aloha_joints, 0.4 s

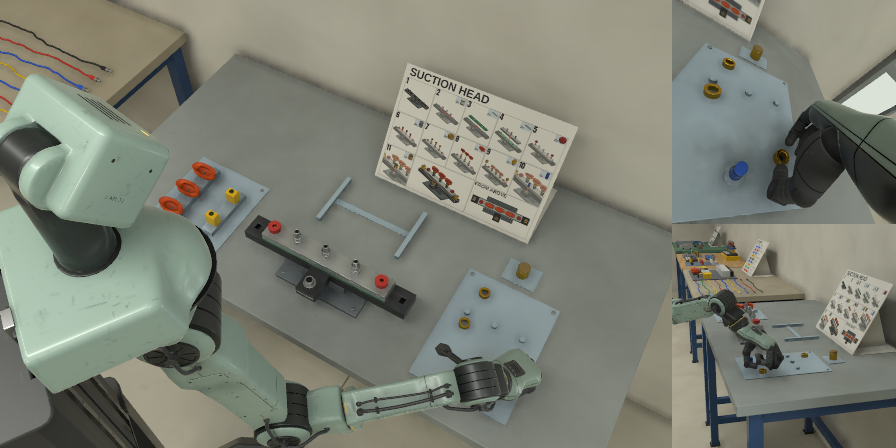R joints 21 8 97 17 -73 -28, 605 -126 14, 0 0 -100, 99 10 0, 20, tips 22 29 129, 23 84 131, 8 52 90, -13 48 80. Torso joints 730. Base. Camera 104 -464 1326, 24 54 -81, 89 -45 -4
[0.375, 0.146, 1.699, 0.298, -1.269, -0.483, 0.17, 0.022, 0.029, 0.129, 0.023, 0.084, 0.131, 0.008, 0.052, 0.090, -0.013, 0.048, 0.080, 0.730, 0.000, 0.000, 0.000]

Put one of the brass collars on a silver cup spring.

[0.374, 0.141, 1.675, 0.301, -1.238, -0.491, 0.11, 0.022, 0.034, 0.129, 0.024, 0.077, 0.131, 0.008, 0.053, 0.089, -0.013, 0.049, 0.080, 0.730, 0.000, 0.000, 0.000]
